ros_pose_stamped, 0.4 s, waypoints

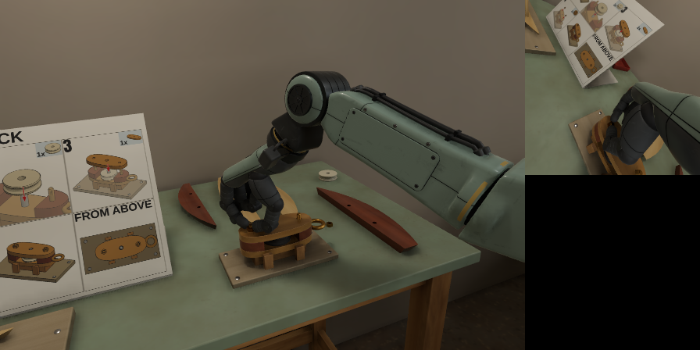R 646 -255 71, 0 0 -100, 95 -31 0, 3, tips 22 39 129, 25 69 131, 8 53 82, -13 50 73. Base. Camera 416 231 378, 36 -86 -36, -93 -36 -6
pose: {position: {x: 0.6463, y: -0.2546, z: 0.0713}, orientation: {x: 0.809, y: 0.588, z: 0.001, w: 0.001}}
gripper: {position: 0.0025}
thumb: {thumb_x: 0.0221, thumb_y: 0.0394, thumb_z: 0.1290}
index: {index_x: 0.0248, index_y: 0.0690, index_z: 0.1311}
middle: {middle_x: 0.0085, middle_y: 0.0530, middle_z: 0.0821}
ring: {ring_x: -0.0134, ring_y: 0.0501, ring_z: 0.0728}
base: {forward: 0.0000, left: 0.0000, turn_left: 0.000}

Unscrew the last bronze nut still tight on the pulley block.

pose: {position: {x: 0.6464, y: -0.2542, z: 0.0713}, orientation: {x: 0.809, y: 0.588, z: 0.001, w: 0.002}}
gripper: {position: 0.0095}
thumb: {thumb_x: 0.0220, thumb_y: 0.0359, thumb_z: 0.1289}
index: {index_x: 0.0237, index_y: 0.0766, index_z: 0.1312}
middle: {middle_x: 0.0085, middle_y: 0.0520, middle_z: 0.0873}
ring: {ring_x: -0.0134, ring_y: 0.0485, ring_z: 0.0786}
base: {forward: 0.0001, left: 0.0000, turn_left: 0.000}
